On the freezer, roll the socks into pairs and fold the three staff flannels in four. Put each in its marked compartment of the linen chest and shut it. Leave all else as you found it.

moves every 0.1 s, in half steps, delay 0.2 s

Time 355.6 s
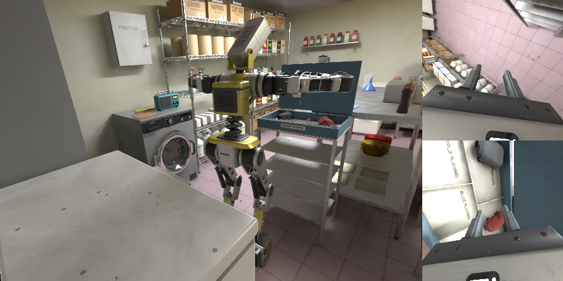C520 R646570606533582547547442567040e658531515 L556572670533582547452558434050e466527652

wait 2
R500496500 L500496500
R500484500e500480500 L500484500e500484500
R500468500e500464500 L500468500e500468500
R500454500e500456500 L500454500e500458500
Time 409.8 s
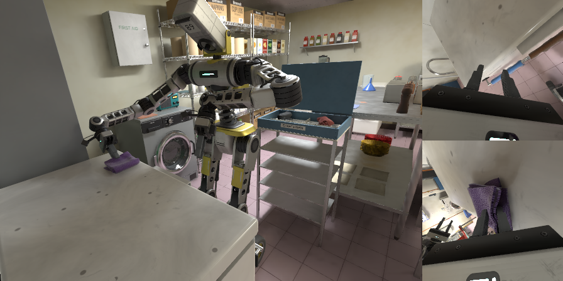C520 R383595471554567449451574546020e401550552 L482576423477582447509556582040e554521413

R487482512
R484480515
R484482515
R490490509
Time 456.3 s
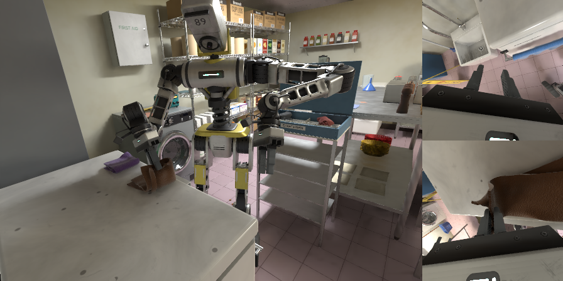C520 R446582414534589469435546561008e423570491 L534578389485587453476543587040e609517440

R475502522490500486500
R475506522490500488500
R475508522490500488500
R477508521490500488500
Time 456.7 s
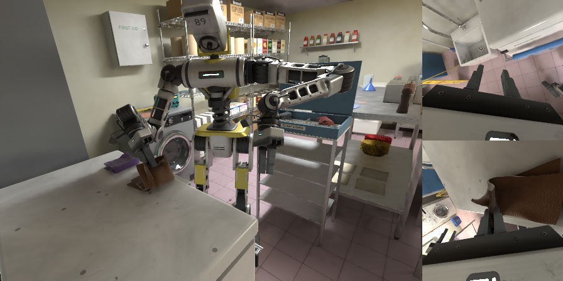C520 R441582419542582461440557556008e421574500 L534578389485587453476543587040e609517440

R477510521489500491500
R479514521491500490500
R479514519493500492500
R479516519494500493500
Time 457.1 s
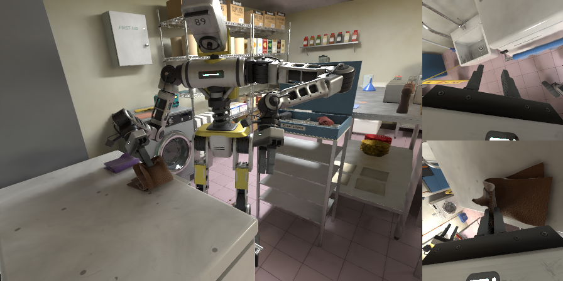C520 R436584423548575455445566551008e420576510 L534578389485587453476543587040e609517440

R479518519494500495500
R479520519496500495500
R479520519496500495500
R480520518496500495500
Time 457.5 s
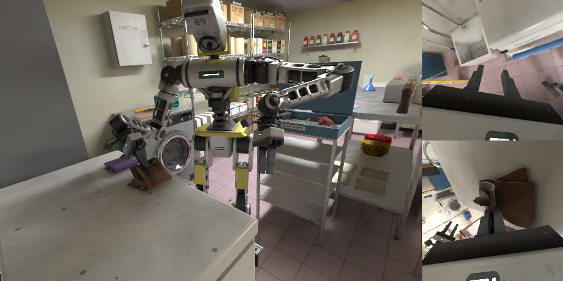C520 R431587428552571452448571548008e420577517 L534578389485587453476543587040e609517440

R482520516497500497500
R482524516498500499500
R483524513498500499500
R488520510
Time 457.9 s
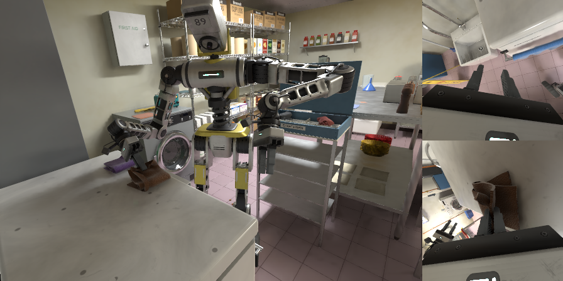C520 R427592431554568451450573546008e420578522 L534578389485587453476543587040e609517440

R493514506
hold
hold
hold
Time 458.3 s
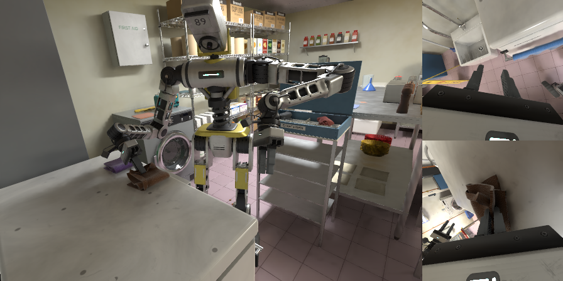C520 R425596433554567450451574546008e421578526 L534578389485587453476543587040e609517440

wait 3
R501502502499500498500
R499502504498502499500
hold
hold
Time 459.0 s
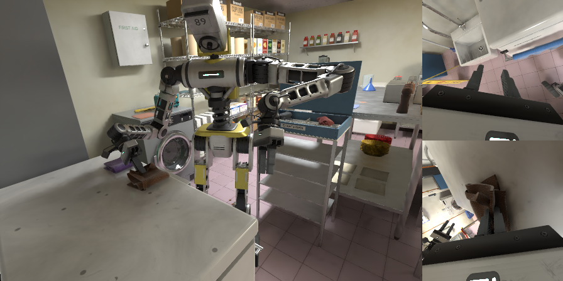C520 R425596434555567450451574546008e421578526 L534578389485587453476543587040e609517440

hold
R503500497500500500505
R505498496500500500509
R505496496
R503496497499500498504
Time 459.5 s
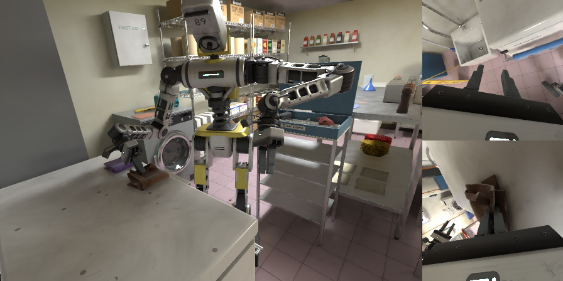C520 R425596434554567449451574546013e421578527 L534578389485587453476543587040e609517440

R501494498
R500492500500500500500
R497490503
R492488507
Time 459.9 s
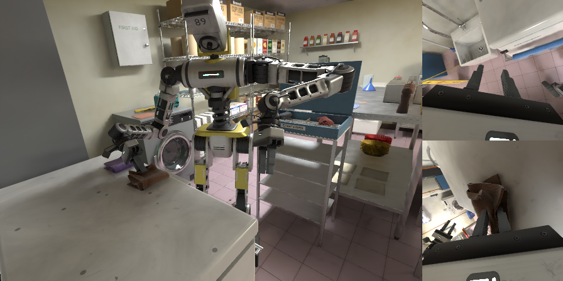C520 R426595433555566449452575546021e421578526 L534578389485587453476543587040e609517440

R488484510
R487482512
R486482515
R486482515
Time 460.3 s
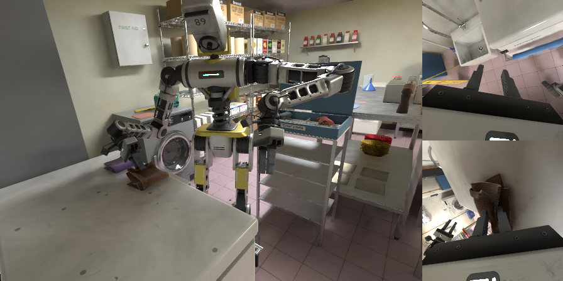C520 R424592434554567449452575546021e420578527 L534578389485587453476543587040e609517440

R490488509
R497496503
hold
hold
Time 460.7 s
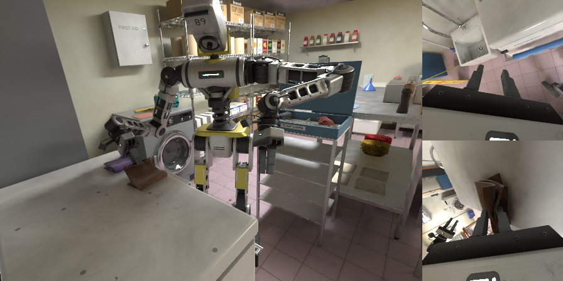C520 R422589437554567449451575546021e418577528 L534578389485587453476543587040e609517440

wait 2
R499498502503500503500
R496496507506500507503
R492490515510500512500
R487484520515500516504
R484480522518500518500
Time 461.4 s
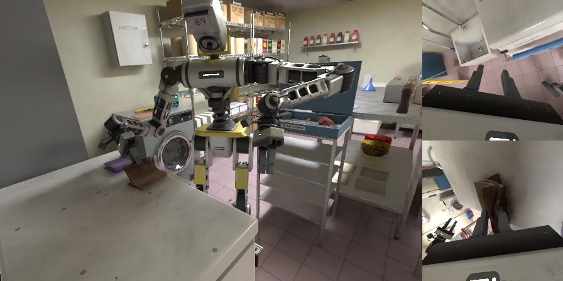C520 R421588438552570451449572548024e416576528 L534578389485587453476543587040e609517440

R482480522518500518500
R482480522516498520503e457474496
R484480522516498518500e448464501
R486484517512500513500e455466503
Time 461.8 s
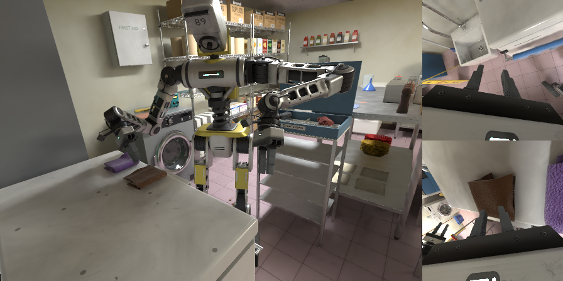C520 R418584443543580459442559555027e411573527 L534578389485587453476543587040e609517440

R493490511509500508500e470476503
hold
hold
R500500500
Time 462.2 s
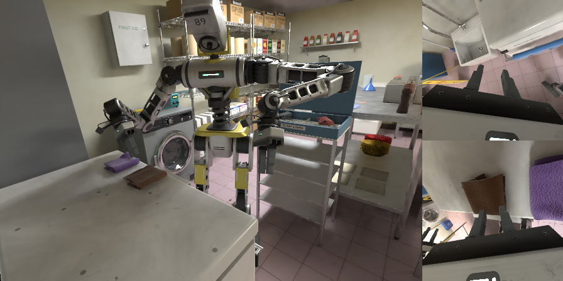C520 R415581446534588467436547560030e402566528 L534578389485587453476543587040e609517440

hold
hold
R499506498503500503500e491494498
R500512494506500507505e486488496
R501522489509500510500e490492486
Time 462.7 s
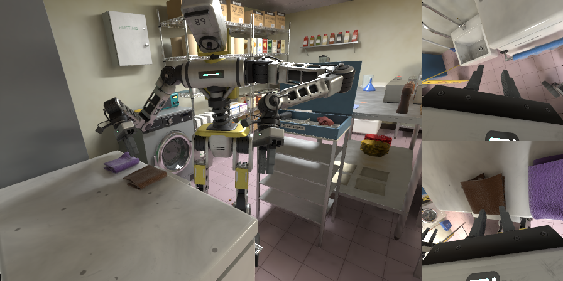C520 R415581446534588468435547560030e401566528 L534578389485587453476543587040e609517440

R503532489513500515500
R503536491515500516500
R502536491515500516500e492492473
R501536496515500516500e493492477
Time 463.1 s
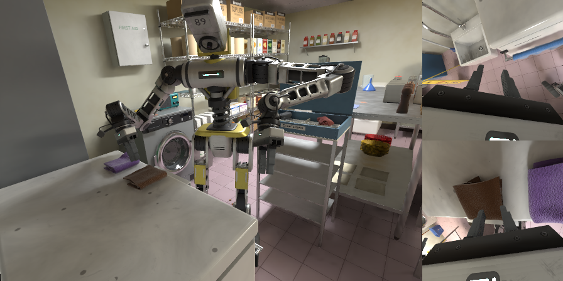C520 R416587444526593476432535564035e399564524 L534578389485587453476543587040e609517440

R499536498513500517500
R501536498510500514500
R500536500509500510500
R500526500506500507500
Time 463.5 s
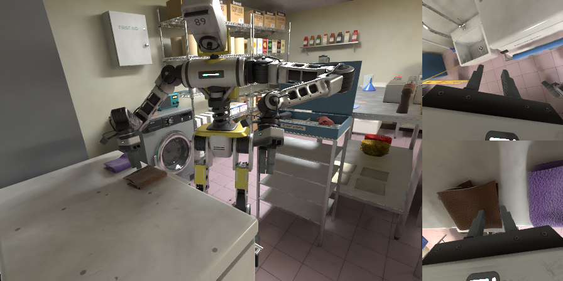C520 R416596443513598487428519567035e399564518 L534578389485587453476543587040e609517440

R500516500503500503500
hold
R498504501
R498502501
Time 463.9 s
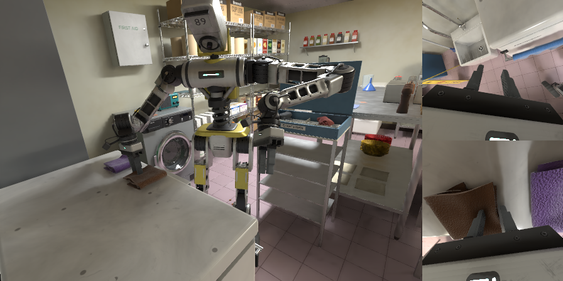C520 R416600443510599490428514567035e400564517 L534578389485587453476543587040e609517440

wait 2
R500502500
R500504500
hold
R500504500
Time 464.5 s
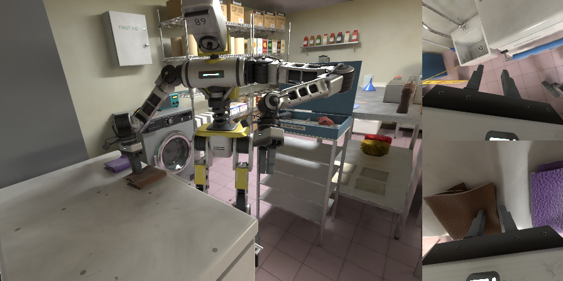C520 R416600443511599490428515567035e400564518 L534578389485587453476543587040e609517440

R500504500
hold
R498506501
hold
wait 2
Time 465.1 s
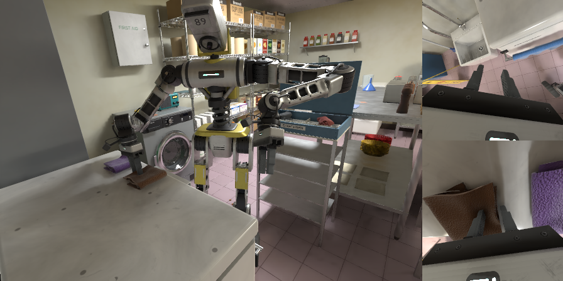C520 R416600443511599490428515567035e400564518 L534578389485587453476543587040e609517440

hold
R500504500500500500495
R502504499497500497500
R501506498494500493494
R501506498494500493494
R503504497496500495494
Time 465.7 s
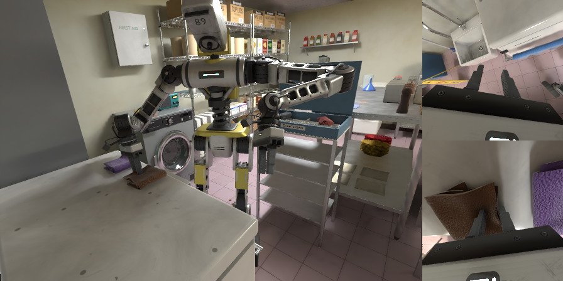C520 R416600443513598488428518567028e400564518 L534578389485587453476543587040e609517440

R503504497496500495500
R503504497496500495494
R503504497497500497500
R504504499499500498495
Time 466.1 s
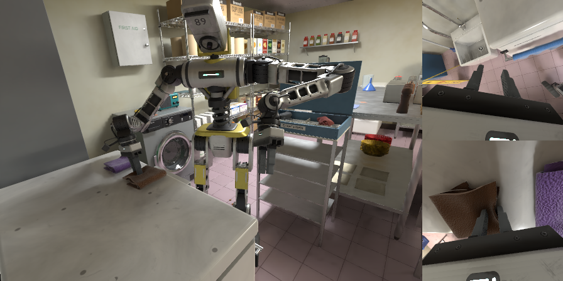C520 R416600442517597483429524566017e400565520 L534578389485587453476543587040e609517440

R505504496499500498500
R505504496500500500496
R505504496500500500500
R504506499500500500497
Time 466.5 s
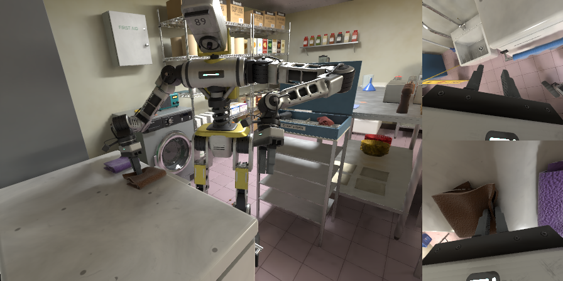C520 R417600441519597482429526566011e400565521 L534578389485587453476543587040e609517440

hold
hold
R502504499
R502504499502500499497
R502506501
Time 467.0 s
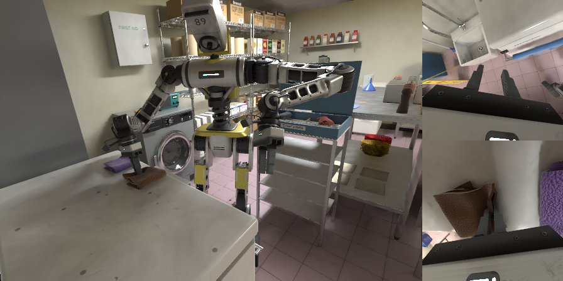C520 R417600441519596482429526566008e401565521 L534578389485587453476543587040e609517440

R501506502
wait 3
R502498499499500498500
R504494501496500495500
R506486500494500493500
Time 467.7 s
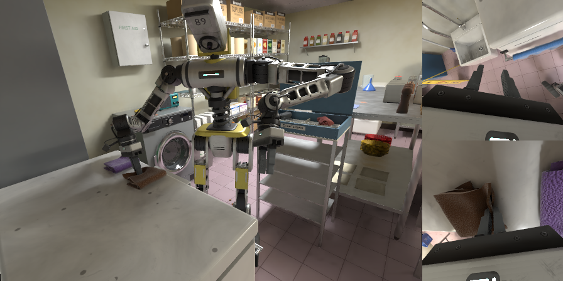C520 R418600441519596482430526566007e401565520 L534578389485587453476543587040e609517440

R508476498491500492500
R508472493488500487500
R510474491487500485500
R510478491488500487500
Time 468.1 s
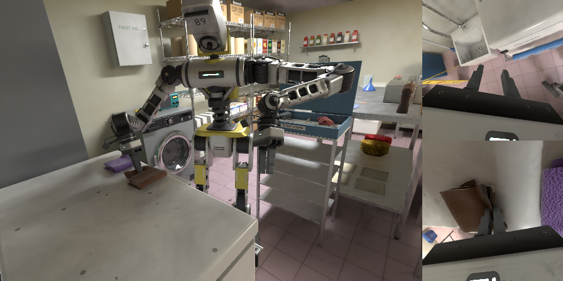C520 R419597441523595478431532565006e400565522 L534578389485587453476543587040e609517440

R508484493491500490500
R505492496
hold
hold
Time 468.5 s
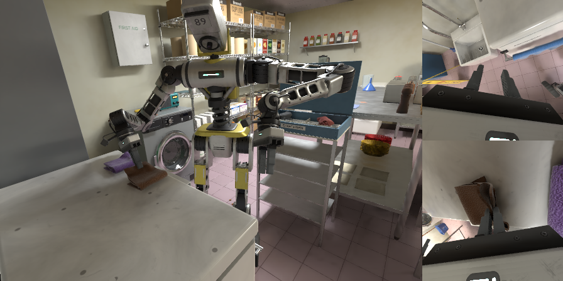C520 R421592439532590470434544561006e401566524 L534578389485587453476543587040e609517440

hold
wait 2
R501494498499500498500
R506488492497500497500
R511484488497500497500
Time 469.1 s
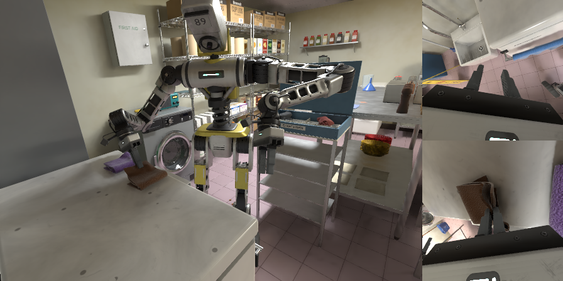C520 R421592439532590469435545561006e401566524 L534578389485587453476543587040e609517440

R514480485497498497500
R516478485497498497500
R516482485496500495500
R518484482494500495500
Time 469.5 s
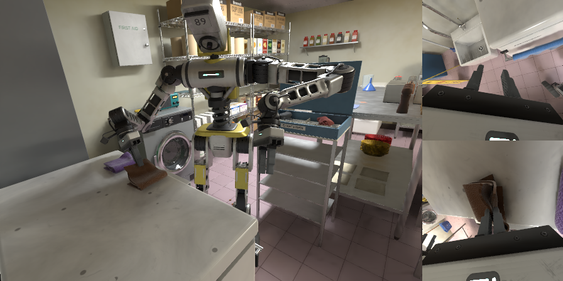C520 R423588437534588468435547560006e401566522 L534578389485587453476543587040e609517440

R518486482
R520488484497500497500
R520488484
R521490481497500497500
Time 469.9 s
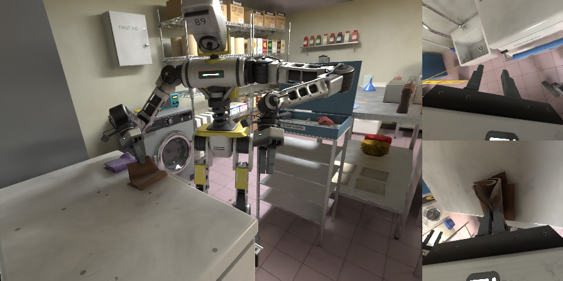C520 R426585433537586466436550559006e402567518 L534578389485587453476543587040e609517440

R521492479
R518496484
R511498488
R507500494499500498500
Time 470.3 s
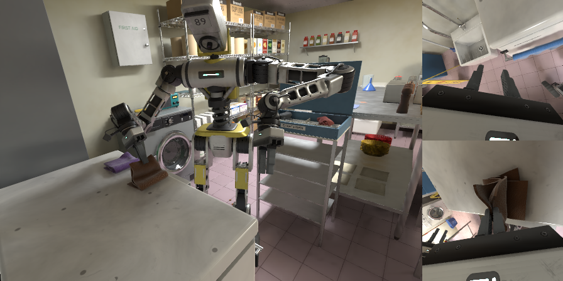C520 R431583429539585464438553558006e404567513 L534578389485587453476543587040e609517440

hold
hold
hold
hold
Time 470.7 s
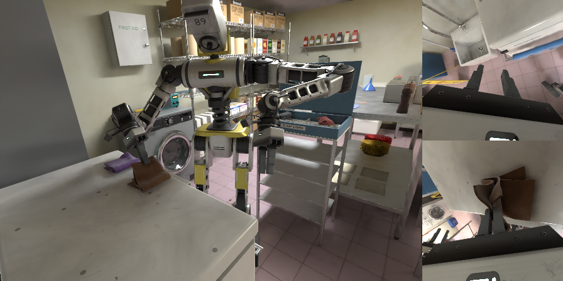C520 R433582427539585464438553558006e405568512 L534578389485587453476543587040e609517440

hold
R497504503498500499500
R492508507
R489510512497500497500
R487510512494502495500
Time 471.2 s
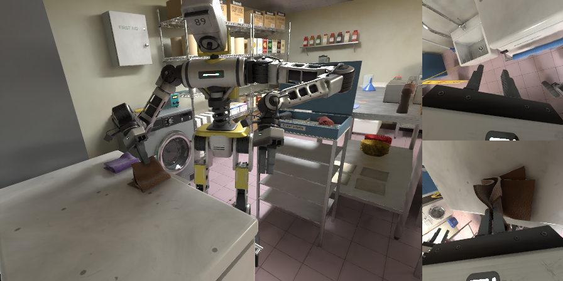C520 R433583428539584463438554557006e405568513 L534578389485587453476543587040e609517440

R487514512494502495500
R487514512494500495500
R489516512496500495500
R490516509496500495500
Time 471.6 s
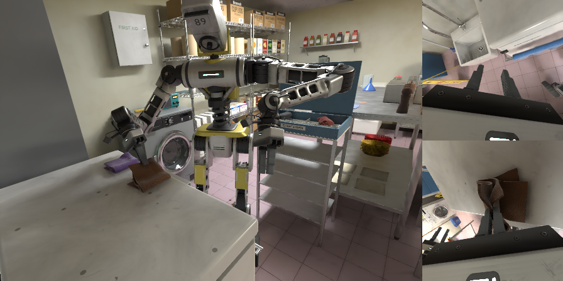C520 R430585430541582460440557556006e405569518 L534578389485587453476543587040e609517440

R490518509496500495500
R490520509496500495500
R492520509495500497500
R494522508495500497500
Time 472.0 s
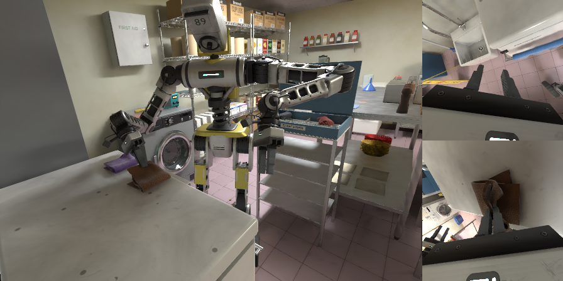C520 R428589433545579458442561554006e405569524 L534578389485587453476543587040e609517440

R496522507497500497504
R497520505
R497518503
R498514501
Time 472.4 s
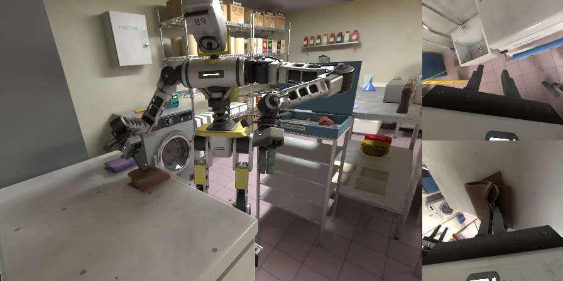C520 R426593434547577456444564552005e407570528 L534578389485587453476543587040e609517440

hold
R500502500
hold
hold
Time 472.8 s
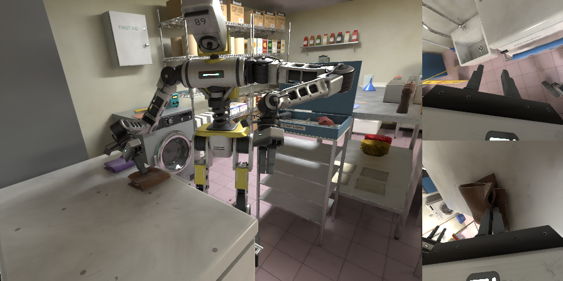C520 R426596435547577456444564552005e407571529 L534578389485587453476543587040e609517440

R501498498502500501514
R503496495502500501512
R505494494503500503500
R507494496503500503507
R507494496
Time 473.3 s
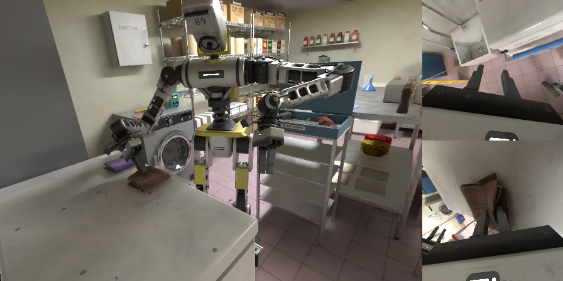C520 R426596434546578457443563553017e407570528 L534578389485587453476543587040e609517440

R505496494501500502515
R505496494503500503500
R505496494
R503496497
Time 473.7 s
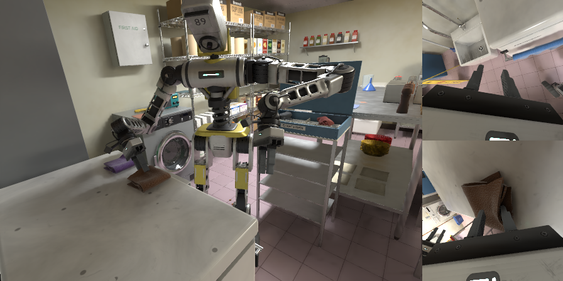C520 R427595433544579458442561554034e407570526 L534578389485587453476543587040e609517440

hold
hold
hold
R499502502503500503505
R495502506507500508506
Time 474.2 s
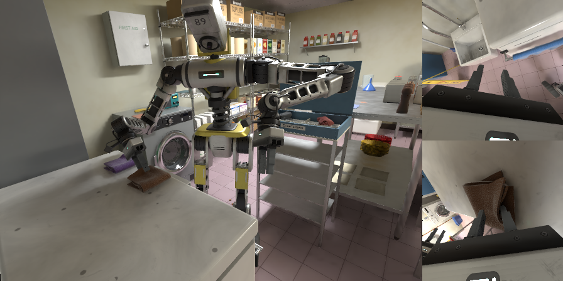C520 R428594433544580459442560554034e407570524 L534578389485587453476543587040e609517440

R492502509510500512500
R488500514513500515500
R482496516515500514500
R480492518515500514500
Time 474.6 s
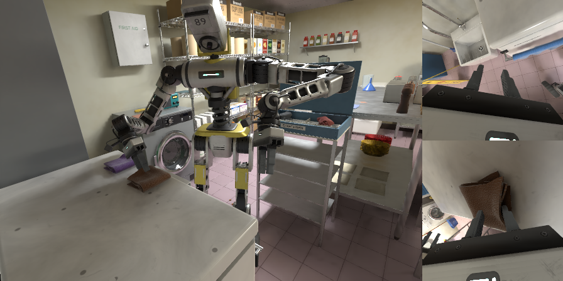C520 R427594434539585463438553558040e405569523 L534578389485587453476543587040e609517440

R480488518512500513500
R482484516509500510504
R483482513509500508500
R485482513506500507500
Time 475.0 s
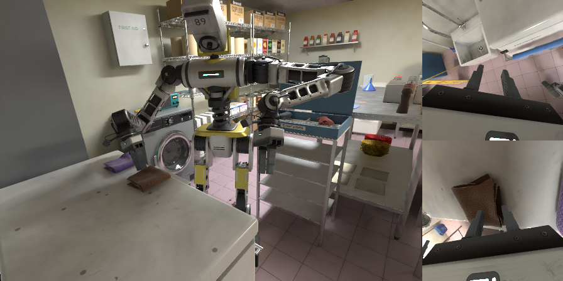C520 R422592438529592473433540563044e401566521 L534578389485587453476543587040e609517440

R486482515506498507500
R486480515506500507504
R487478512506500505500
R489478512506500505500e480480498
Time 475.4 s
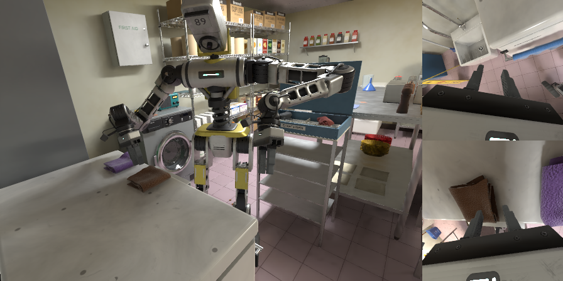C520 R419588441525594477431534564048e399564520 L534578389485587453476543587040e609517440

R489476512506500507500e472470498
R488476510504500507500e468466497
R492480509504500505500e474470497
R495484506503500503506e482478497
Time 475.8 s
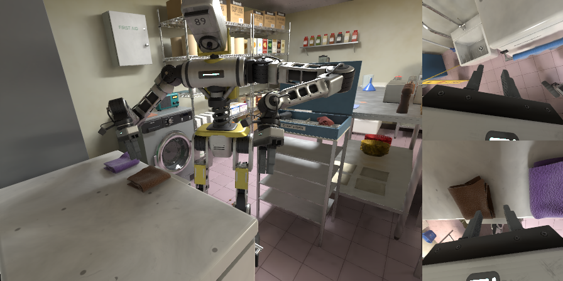C520 R417583444520596480430528565048e395559520 L534578389485587453476543587040e609517440

Re491488498
hold
R500500500500500500497
hold
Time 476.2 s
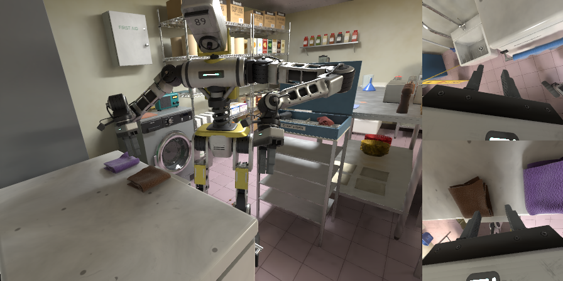C520 R416580445518597482429525566054e390555519 L534578389485587453476543587040e609517440

hold
hold
B500500496
B500500485
B500500469
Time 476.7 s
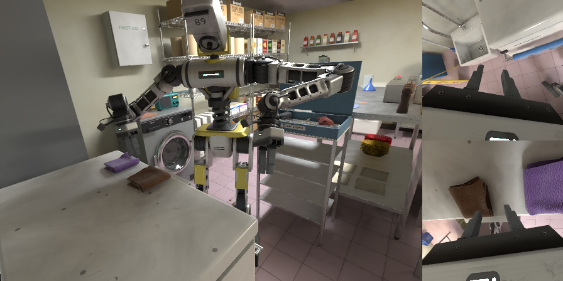C520 R416580445518597482429525566051e390554519 L534578389485587453476543587040e609517440

L498500501 B500500454
R499500503 L496500499 B500500442
R499500503 B500500434
B500500431
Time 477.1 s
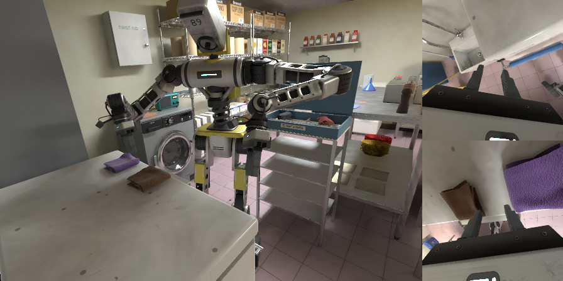C520 R408580455516597480437525573051e391555529 L520578387480587455485543589040e602517432

B500500432
B500500437
B500500446
B500500459
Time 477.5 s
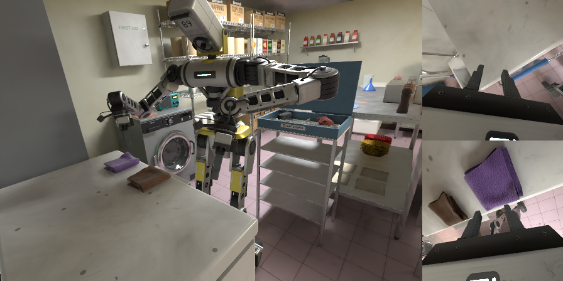C520 R397580476512597477453526584051e395554553 L492578387471587460504543590040e582517414

B500500474
L503500500
R500500497 L504500499
hold
